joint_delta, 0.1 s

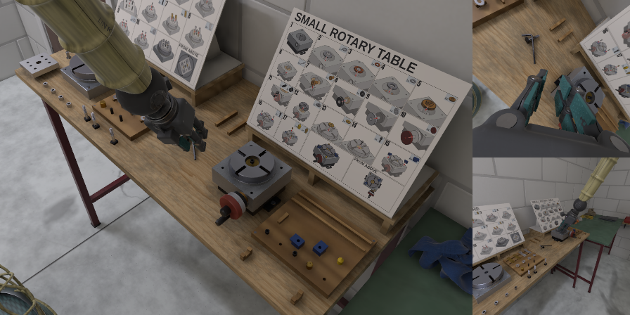R joints 156 23 -16 128 -29 5 152, 646 -424 1004, 50 4 -86, 44 -87 22, 26. Torso joints 654. Base. Camera 181 -946 1650, 53 45 -71, 65 -76 0

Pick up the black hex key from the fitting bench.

R477475537463529404459500
